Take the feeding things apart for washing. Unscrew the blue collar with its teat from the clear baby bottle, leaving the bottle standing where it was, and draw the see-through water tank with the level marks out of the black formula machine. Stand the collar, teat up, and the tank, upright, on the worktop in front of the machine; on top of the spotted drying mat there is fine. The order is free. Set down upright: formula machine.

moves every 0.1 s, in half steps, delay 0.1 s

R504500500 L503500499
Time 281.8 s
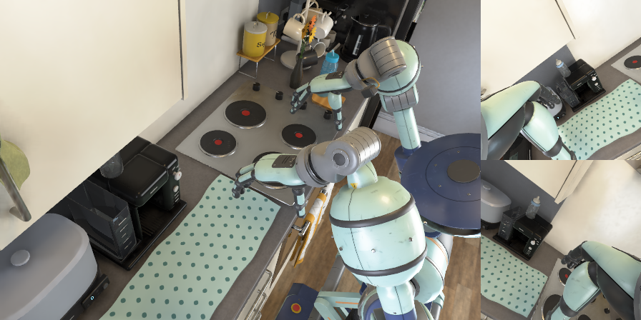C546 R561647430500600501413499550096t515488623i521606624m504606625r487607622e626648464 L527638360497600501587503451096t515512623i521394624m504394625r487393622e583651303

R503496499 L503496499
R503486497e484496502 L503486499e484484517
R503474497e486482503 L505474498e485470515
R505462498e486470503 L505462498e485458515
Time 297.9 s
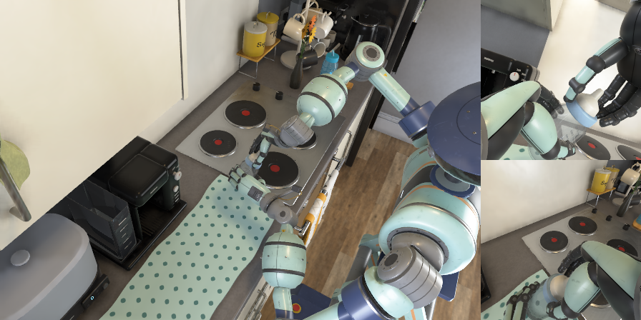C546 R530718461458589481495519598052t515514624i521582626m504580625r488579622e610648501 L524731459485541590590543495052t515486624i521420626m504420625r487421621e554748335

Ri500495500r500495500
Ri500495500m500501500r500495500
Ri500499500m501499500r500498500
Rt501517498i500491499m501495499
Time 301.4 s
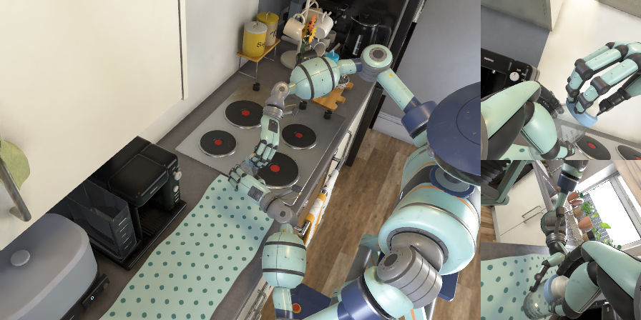C546 R531718464456587480521488403043t514518624i522574625m504578626r487569621e625658516 L524731459485541590590543495052t514486624i520420625m504420625r487421622e554749335

R501498498544408519500
R499496497546410520500
R499498497546410520500
R499498497546408520500
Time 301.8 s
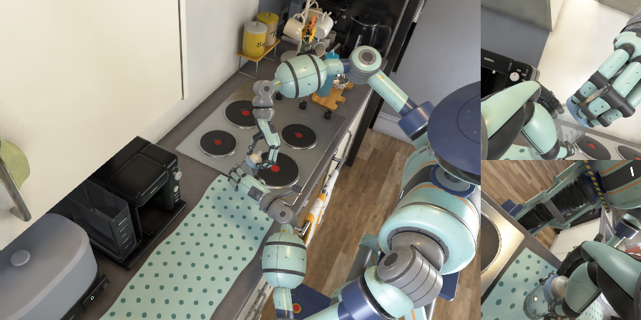C546 R530718464457588479577524441043t514518624i521574625m504578626r487569621e612654505 L524731459485541590590543495052t513487624i521420625m504420625r487420622e554748335

R499496497545408521500e454482439
R500496496543412521500t505544483r500497500
R501496494539426516500
R501496494529442513500
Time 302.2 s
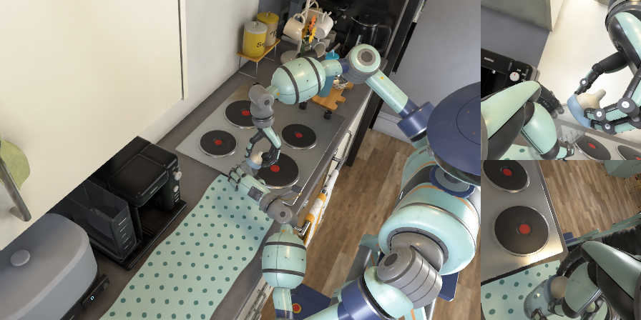C546 R529717463458588479589545511043t515518624i521574625m504578626r487569621e606647495 L524731459485541590590543495052t513487624i521420625m504420625r487420621e554748335

R500498496522456509500i499475492r501501500
R501498498516466509500
R503496497510480507500
R507490499t505540486i498477494m501484495r500497500
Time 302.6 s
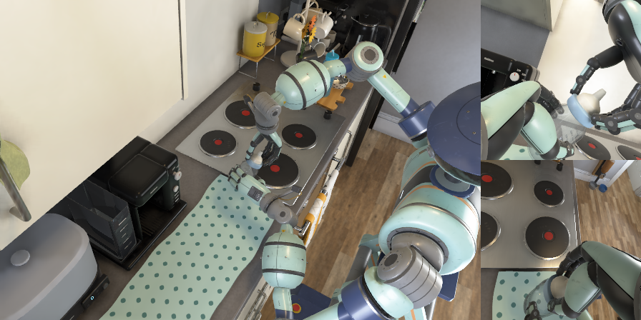C546 R529717463458588479577547544043t515518624i522574625m504578626r488570621e606643492 L524731459485541590590543495052t513487624i521420625m504420625r487420621e554748335

R509488499502498501500t504533490i498482495m501487496
R509488499t503531491i498483496r500498500 Lt506454484
R507492499r500502501
Ri499482496r500504501
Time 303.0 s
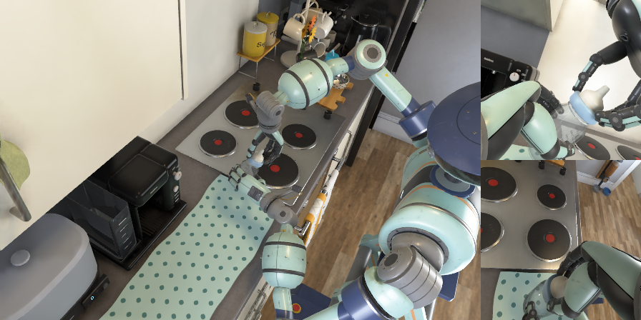C546 R530715463458588480575546546043t516518624i521575625m504578626r487569621e607641492 L524730459485541590590543495052t515487624i521420625m504420625r487421621e554748335

hold
R503498499r500501500
R504496500r501497499
R512484503
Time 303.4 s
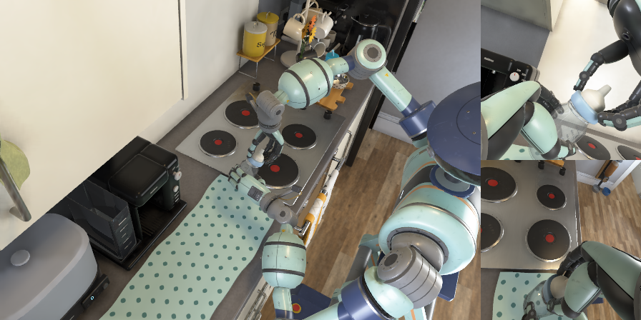C546 R530715463458589480576546546043t516518624i521575625m504578626r487572622e607641492 L524730459485541590590543495052t516487624i521420625m504420625r487421621e554748335

R519470506
R524458510498504499500
R526456511497510497500e506492501 L502498496
R519470510492520492500 L490496487501496498500t502454484
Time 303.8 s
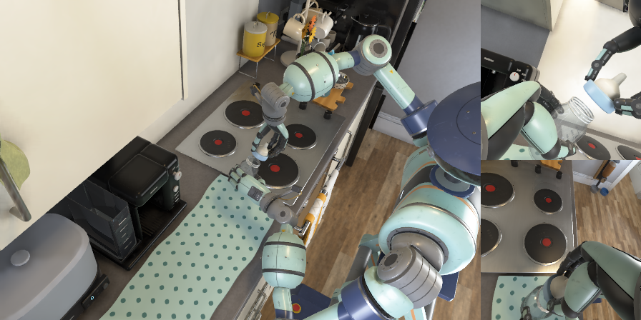C546 R534708465458589480577546544043t516518624i521575625m504578626r488570622e610639494 L524730459485541590590543495052t516487624i521420625m504420625r487421621e554748335

R511486509489532489500 L477494473503492497500
R507498509487540486500 L456490455507486494500
R506502511487544486500t501533490i499480495r500497500 L441484444510482491500e495490476
R507502514487546486500 L439462444513480486500
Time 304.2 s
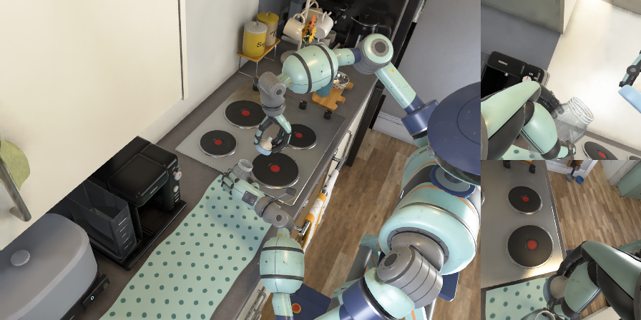C546 R536706468461590482589542520043t516518624i521575625m504578626r488570622e611638495 L516729452479539590592540504052t516487624i521420625m504420625r487421621e555748331

R509500515485546485500t502538487i499478494m501485495 L443438450516478483500
R510500513485546485500t503541485i499476493m501484495r500500499 L452416464517478481500e467478525
R510500513485546485500t503543484i499475493r500501500 L460402476515480480500
R506502511485544485500r500499500 L464394482515482480500
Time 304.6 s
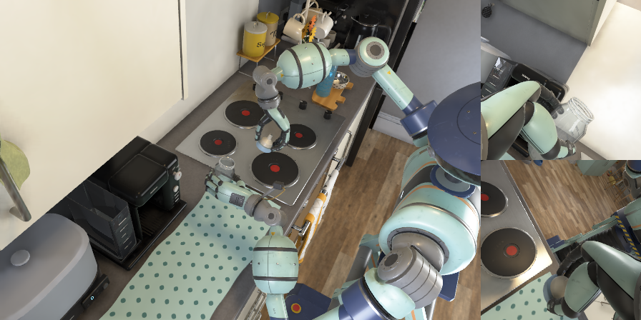C546 R537706472466593485593531483043t516518624i521575625m504578626r487570622e610642497 L504714442470531590594526522052t516487624i521420625m504420625r487421621e551745329

R504508506487546486500t502536488i498479494m500486495r501495499 L466398483515482480500e457464560
R492522483488550486500t502531491i498482496m500487496r501496499 L454406480514482482500
R477538457493554486500t502533490i499481495r501498499 L437418480513480484500
R467550440495556487500t503538488i499479495m501485496 L421436481512478488500
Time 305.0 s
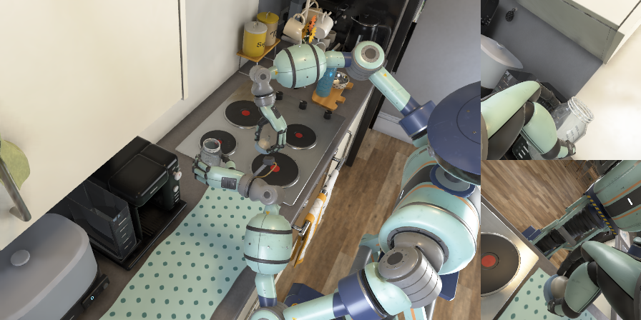C546 R535710471472595487583518447043t515518624i521575625m504578625r488570621e610646499 L493694438462527589593509537052t516486624i521420625m504420625r487421621e543737339

R461556433495558487500t503542485i499476493m501484495r500497500 L408454480508478491500e470460539
R459560433497558488500t504543484i499475493r500495499e446562468 L402476484505480493500
R459560433497558488500 L399490487503482499500
R459558433495558487500m501483495r500499500 L397500491500484500500
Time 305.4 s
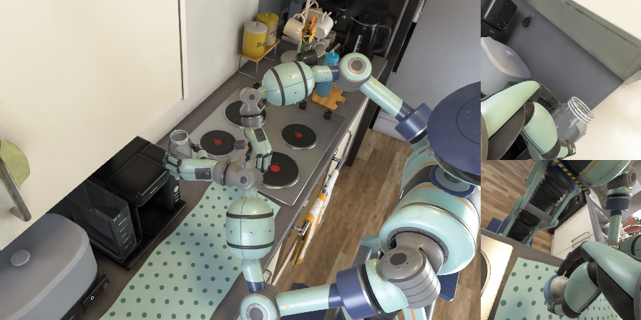C546 R526723459479598496554508416043t515518624i521574625m504578625r487569621e602654495 L472686435451525583586500551051t516486624i521420625m504420625r487421621e537730347

R461560433497558488500 L397504491500484500500
R461558433496558490500e459564463 L395504490502482501500e482466538
R461554433496560490500 L395504490499482502500t501454484
R461556433497560488500 L397504491499484502500
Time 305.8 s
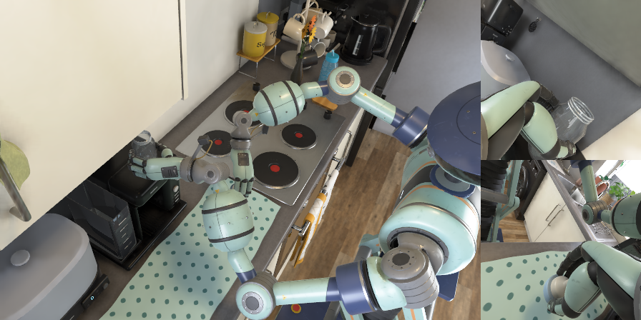C546 R518737445488599500514501401043t515518624i521574625m504578625r487570622e595662489 L448687433441525577579500561051t516486624i521420625m504420625r487421621e534724352

R463556434496556490500e460558450 L406504490499484502500
R470558444497546492500e467572460 L431514488500488500500
R478554456498536495500e475576467 L459522489500492500500
R488550471499524497500e481574474 L483526493
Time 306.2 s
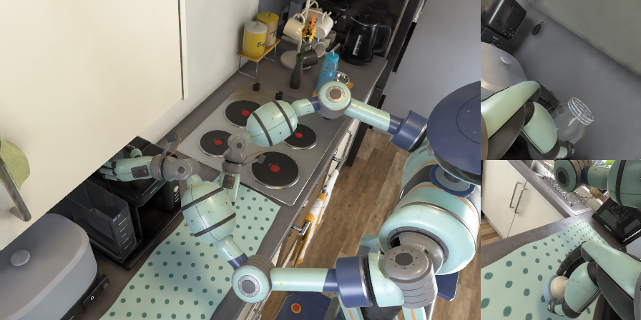C546 R510749433498600500475499403043t515518624i521574625m504578625r487570622e589670482 L429689431434525571573500568051t514486624i521420625m504420625r487421621e531716359

R496542483500512500500e486570481 L498518499499498502500
R502534494t503540486i499477494m501484495r501500500
R505534498500502500500t502532491i499481496m501487496e494562484
R503526499t502531491i499482496
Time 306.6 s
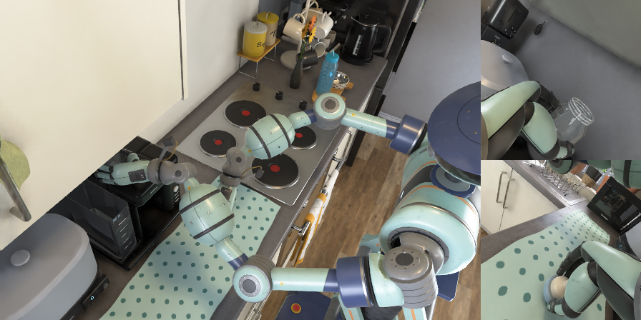C546 R509759430499600500467499406043t515518624i521574625m504578625r487570622e587680480 L428692431433524570572501569051t514486624i521420625m504420625r487420621e531717359

R504522500r500499500e496548485
R505512498
hold
Rt502533490i499481495
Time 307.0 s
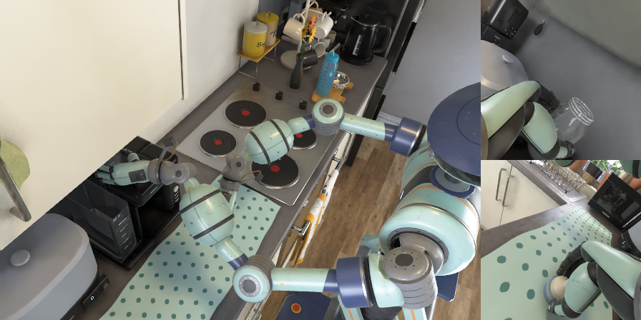C546 R509763430499600499467499406043t515518624i521575625m504578625r487570622e587686480 L428692431433524570572501569051t514486624i521420625m504420625r488420621e531717359

Rt502531491i499482496m501487496 Lt504454484
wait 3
R503500499
hold
hold
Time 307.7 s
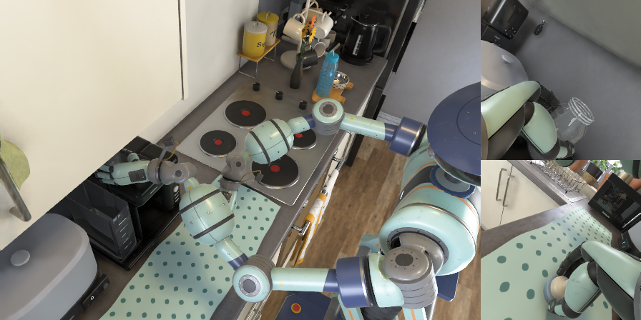C546 R509763430499600500467499406043t515518624i521575625m504578625r487570622e587685480 L428692431433524570572501569051t514486624i521420625m504420625r488420621e531717359

Rt503536489i499480495m501486496
Rt502531491i499482496m501487496
L503498497500500500500
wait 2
R504498500
L505498498500500500500
hold
L503498497
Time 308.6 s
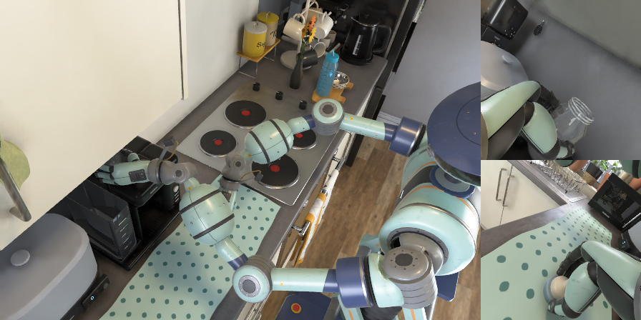C546 R509763430499600499467499406043t515518624i521575625m504578625r487570622e587685480 L428692431433525570572502569051t514486624i521420625m504420625r487421621e531717359

hold
Rt502523495i499487498m500491498 Lt503466492i500519497m500510498r500505500
Rt500507499i500496499m500497499r500499500 Lt501490499i500505500m500503500r500501500
Rt500499500i500501500m500501500r500501500 Lt500501500i500499500m500499500r500499500
hold
Ri500501500m500501500r500502500 Lt499500500i500499500m500499500r500499500
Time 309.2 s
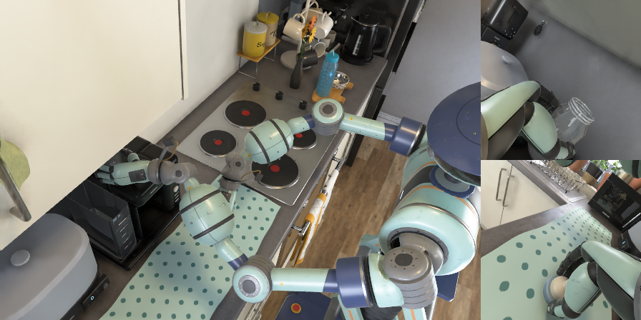C546 R509763430499600499467499406047t515515624i522576625m504579625r487570622e587685480 L428692431433525570572502569055t515489624i521418626m504419626r487420622e531717359

Rt500501500i500501500m500501500r500502500 Lt499500500i500499500m500499500r500499500
Rt500498500i500503500m500504500r500504500 Lt500502500i500497500m500496500r500496500
Rt500493500i500508500m500508500r500509500 Lt500506500i500494500m500493500r500493500
Rt500490500i499510500m500509500r500514500 Lt501508500i500491500m500491500r500490500
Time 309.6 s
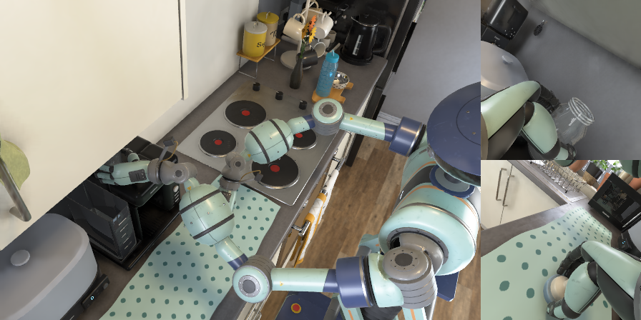C546 R509763431499600500467499406051t515514624i522578625m504581625r487574622e587685480 L428692431433525570572502569059t514490624i521416626m504416626r487417622e531717359

Rt500490500i499511500m500510500r500515500 Lt501508500i500489500m500490500r500489500
Rt500491500i500510500m500510500r500513500 Lt500506500i500491500m500492500r500491500
Rt500492500i500509500m500510500r500511500 Lt500503500i500496500r500496500
Rm500506500 Lm500499500
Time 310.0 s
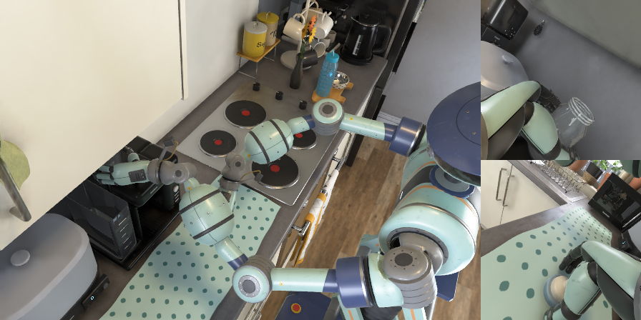C546 R509763430499600500467499406075t515502624i521591626m504594626r487591622e587686480 L428692431433525570572502569080t515499624i521404626m504405626r487405622e531717359

Rm500502500 Li500502500m500502500r500502500
Rm500498500 Li500503500
hold
R505494498m500498500 L506498496
R503480497 L511496489503500499500
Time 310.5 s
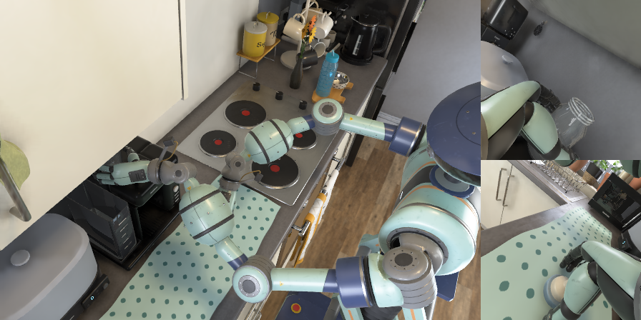C546 R509763430499600500467499406083t515498624i521595626m504596626r487596622e587686480 L428692431433525570572502569078t515500624i521407626m504406626r487406622e531717359

R503458497e499510493 L520492478
R505432498 L534486462
R511414505 L544480449498498499500
R524406519 L547478442497498497500e502504466
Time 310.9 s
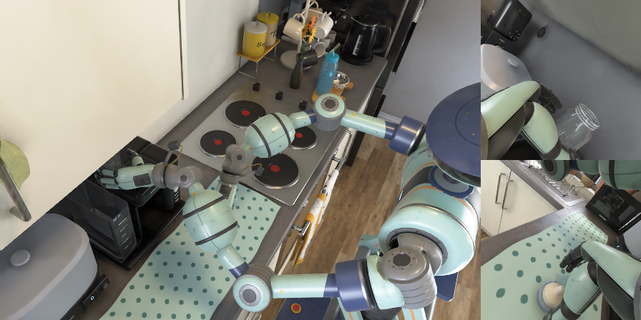C546 R509753430499600500467499406083t515498624i521595626m504596626r487596622e588682482 L433690426433525570572500569078t515500624i521407626m504406626r487406622e532720355

R542414535 L545484435492494492500
R554428551 L540496428485488485500
R563444562 L530510424480484481500
R567446568 L521514424478484480500e490482478
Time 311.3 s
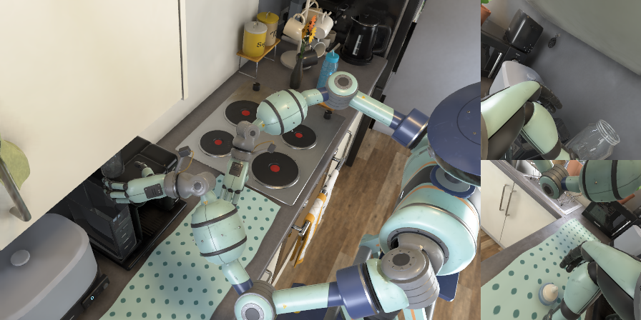C546 R518736439499600500467499406083t515498624i521596626m504596626r487596622e595669492 L442689411431535563568501574078t515500624i521407626m504406626r487406622e532722345

R568448566 L516516433478484480500
R565450561 L511510448485488485500
R558452553 L510506467491492490500
R544464540
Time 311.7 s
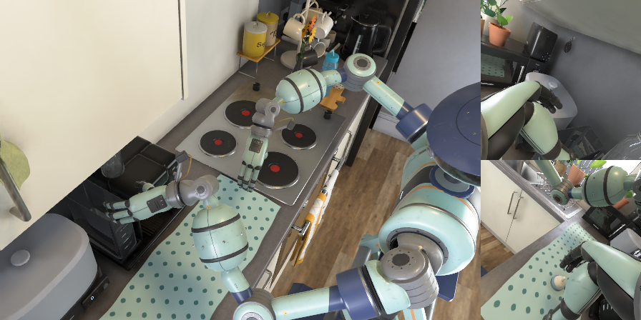C546 R531725453498600500467499406083t515498624i521595626m504596626r487596622e610661507 L444692398430551551560503580078t515500624i521407626m504406626r487406622e531720338

R528478525 L502500494
R513492510
L502500496
hold
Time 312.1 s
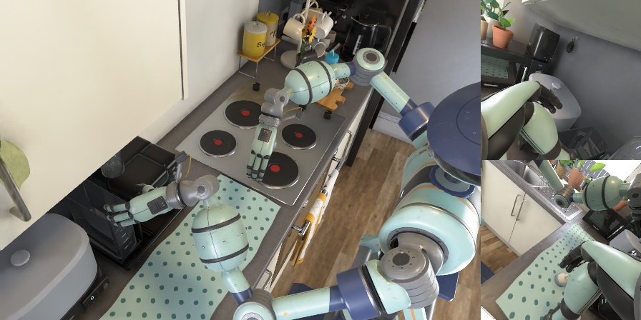C546 R536721458499600500467499406083t515498624i521595626m504596626r487596622e617658512 L445693397431553549559503581078t515500624i521407626m504406626r487406622e531720338

hold
hold
hold
R505498498
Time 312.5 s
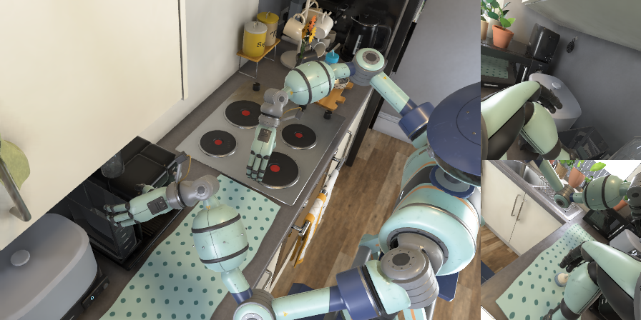C546 R536721458499600500467499406083t515498624i521596626m504596626r487596622e617659511 L445693397431552549559503581078t515500624i521407626m504406626r487406622e531720338

hold
hold
L503498499498500499500i500499500
L496504500497498497500t500496500i500502500m500503500r500503500
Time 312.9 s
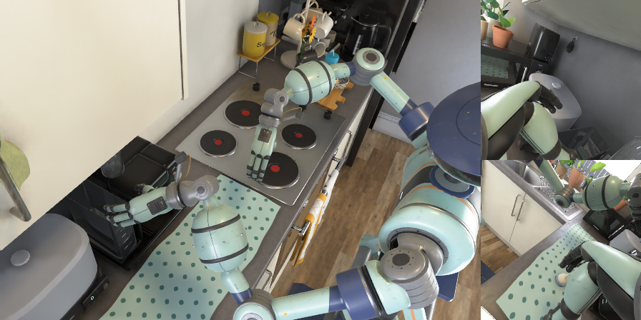C546 R536721458499600500467499406083t515498624i521596626m504596626r487596622e617658512 L445693397431553549559503581078t515500624i521407626m504406626r487406622e531720338

L488510502496496494500t500493500i500506500m500507500r500507500
L480514500492494492500t500490500i500509500m500510500r500510500
L476518501489492489500t500489500i500510500m500511500r500511500
L473522502489492489500t500489500i500510500m500511500r500511500
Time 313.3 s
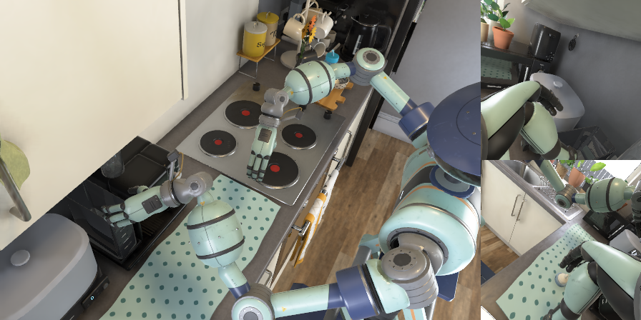C546 R536721458499600500467499406083t515498624i521596626m504596626r487596622e617658512 L441696397432558544556504582063t515492624i521414626m504414626r487414622e530718341

L472520503489492489500t500490500i500511500m500511500r500511500
L473520502489492489500t500490500i500511500m500511500r500511500
L473520502489492489500t500491500i500511500m500511500r500512500
L473520502489492489500t500490500i500511500r500511500
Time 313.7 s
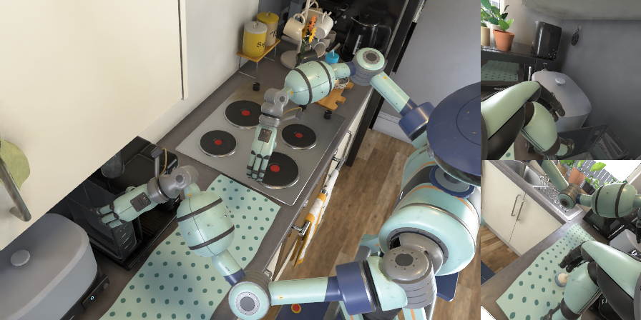C546 R536721458499600500467499406083t515498624i521596626m504596626r487596622e617658512 L434701398435568535552506585038t515480625i521427626m504428626r487428622e528714347

L473518502489492489500t500491500i500507500m500506500r500505500
L478514500491494492500t500496500i500505500m500505500r500503500
L487508499493496495500t500496500
L496504498t500493498i500506499m500504499
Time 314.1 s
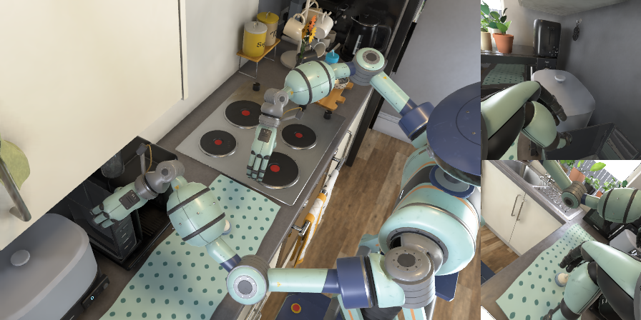C546 R536721458499600500467499406083t515498624i521595626m504596626r487596622e617658512 L428705398439575526548509587020t515471625i521436626m504436626r487436622e527708354

Lt500498500i500501500m500501500
hold
Li500498500m500499500
L503500497
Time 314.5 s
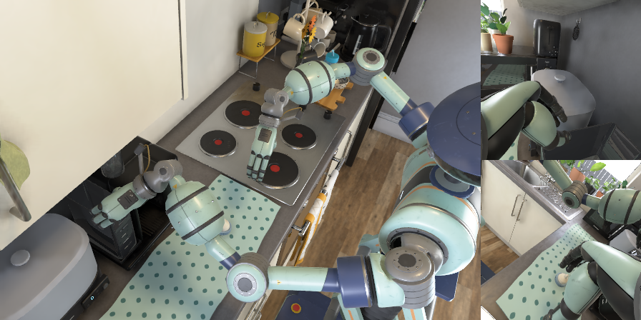C546 R536721458499600500467499406083t515498624i521596626m504596626r487596622e617658512 L428706398439575525548509587016t515469624i521438626m504438626r487436622e527707355

L500504500
L495510502
L492514503
L490518504
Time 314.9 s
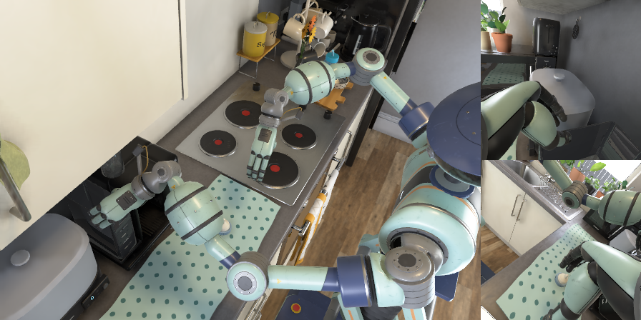C546 R536721458499600500467499406083t515498624i521596626m504596626r487596622e617658512 L426708399439575525548509587017t515469625i521437625m504437625r487436622e527707356

L487522505
L484526506
L482526506
L483526508
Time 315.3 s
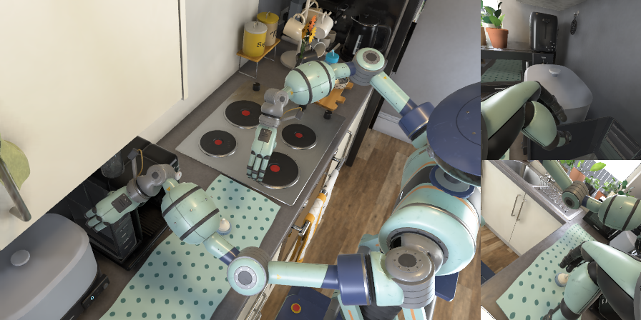C546 R536721458499600500467499406083t515498624i521596626m504596626r487596622e617658512 L422713400439575525548509587017t515469625i521437625m504437625r487436622e527707359

L488524508
L491520505500500500500
L499510502
hold
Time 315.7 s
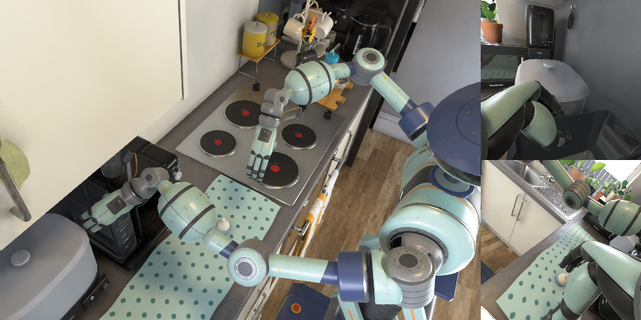C546 R536721458499600500467499406083t515498624i521596626m504596626r487596622e617658512 L418718403439575525548509587017t515469625i521437625m504437625r487436622e527705363

hold
hold
L505496493t500497500i500502500m500502500r500502500
L503496493t500494500i500505500m500505500r500506500
Lt500494500i500505500m500505500
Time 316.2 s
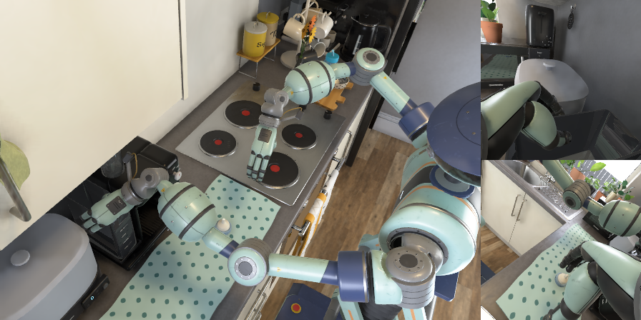C546 R536721458499600500467499406083t515498624i521596626m504596626r487596622e617658512 L418718402439575525548509587016t515469625i521438625m504438625r487437622e528705364

Lt500494500i500505500m500506500r500506500
Lt500495500i500505500m500506500r500506500
Lt500495500i500505500m500506500r500506500
Lt500495500i500506500m500505500r500505500
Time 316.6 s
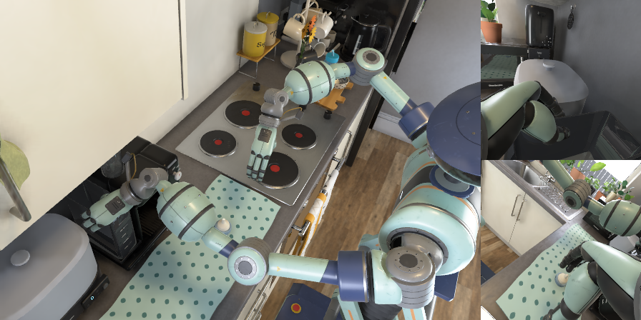C546 R536721458499600500467499406083t515498624i521596626m504596626r487596622e617658512 L417718402439575525548509587003t515462625i521444626m504444626r487444622e527704364

Lt501491497i500505498m500503498r500505499
Lt503474488i499514493m501507495r501505498
L508496497503500499500t505461476i498521487m501511492r501507497
L508486497509500495500t506459474i498523487m501512493r502508497
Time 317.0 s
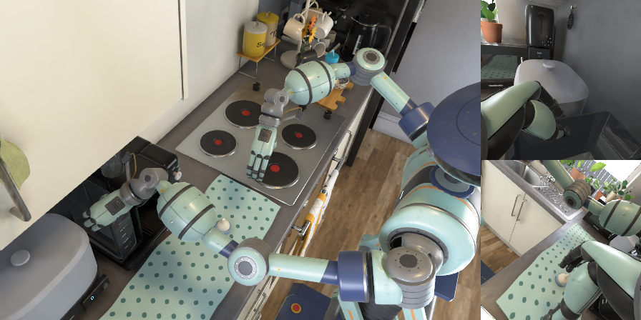C546 R536721458499600500467499406083t515498624i521596626m504596626r487596622e617658512 L417718402439575525548509587000t516460625i521447626m504447625r487448622e527704364

L509472495514500493500t506459474i498524487m501513493
L509454495519500491500i498523488r502508496
L511442489523500488500
L522434483525500487500
